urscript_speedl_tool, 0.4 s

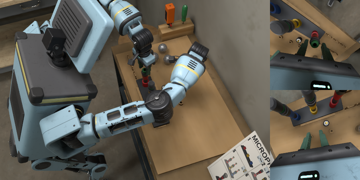R 119 1149 806, -39 92 -9, -20 1 98, 28. L -27 1140 886, 0 100 0, -60 0 80, 45. Base. Camera 1291, -5 83 56, 100 6 0

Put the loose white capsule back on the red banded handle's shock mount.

speedl(in_tool([0.000, 0.000, 0.000, 0.00, 0.00, 0.00]), a=5) # right
rq_move(189) # right
speedl(in_tool([-0.010, 0.005, -0.054, 0.16, 0.11, -0.01]), a=5) # left
rq_move(150) # left
set_base([0.000, 0.000, 0.000])
